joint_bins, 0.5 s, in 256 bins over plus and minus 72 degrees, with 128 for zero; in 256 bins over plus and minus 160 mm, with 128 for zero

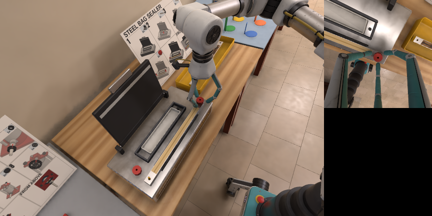R joints 102 45 -83 108 -83 99 -14, 472 -128 965, 0 0 -100, -22 -98 0, 42, tips 0 -27 199, 24 13 199, -23 14 199. Torso joints 274. Base. Camera 322 304 1532, 38 -48 -79, -87 -47 -13

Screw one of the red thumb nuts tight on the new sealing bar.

125 127 131 128 127 130 24 61 128 128 128 128 128 128 128 128 128 128 128 128 128
